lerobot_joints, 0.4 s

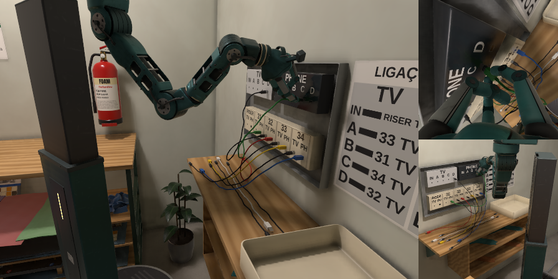R joints 78 38 99 41 -65 159, 328 -559 399, 54 -38 -75, -51 56 -65, 23, tips 0 29 106, 12 7 152, -14 8 154. Torso joints 825. Base. Camera -421 -826 493, 75 60 -30, 63 -78 1
{"j1.pos": 78.5, "j2.pos": 37.5, "j3.pos": 99.0, "j4.pos": 41.3, "j5.pos": -64.6, "j6.pos": 158.7, "grip.pos": 16, "thumb_x.pos": 0.0, "thumb_y.pos": 29.5, "thumb_z.pos": 106.4, "index_x.pos": 11.7, "index_y.pos": 6.8, "index_z.pos": 152.1, "middle_x.pos": -14.2, "middle_y.pos": 8.2, "middle_z.pos": 154.3, "t1.pos": 825.2, "forward.pos": 0.0, "left.pos": 0.0, "turn_left.pos": 0.0}

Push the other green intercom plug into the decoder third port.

{"j1.pos": 78.0, "j2.pos": 38.0, "j3.pos": 97.9, "j4.pos": 41.0, "j5.pos": -63.9, "j6.pos": 158.5, "grip.pos": 6, "thumb_x.pos": 0.0, "thumb_y.pos": 29.4, "thumb_z.pos": 106.5, "index_x.pos": -4.2, "index_y.pos": -2.1, "index_z.pos": 142.8, "middle_x.pos": 1.4, "middle_y.pos": -1.1, "middle_z.pos": 145.9, "t1.pos": 825.2, "forward.pos": 0.1, "left.pos": 0.0, "turn_left.pos": 0.0}
